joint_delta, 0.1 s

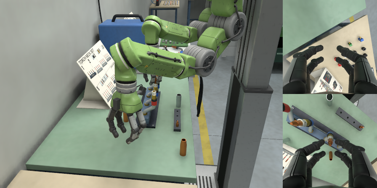R joints -42 -32 67 73 126 140 46, 331 30 186, 0 0 -100, -54 84 0, 26, tips 18 -21 147, 18 21 146, -18 21 146, -18 -21 146. L joints 44 -16 57 71 126 138 53, 370 486 201, 4 7 -100, -86 50 0, 34, tips 18 25 147, 18 -25 146, -18 -25 146, -18 25 146. Torso joints 847. Base. Camera 230 1089 652, 13 -88 -45, -99 -13 -3

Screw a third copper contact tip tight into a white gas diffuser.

R491477548460520472359500t500500500i500501500m500499500r500501500 Lt500500500i500500500m500501500r500499500 B500500500
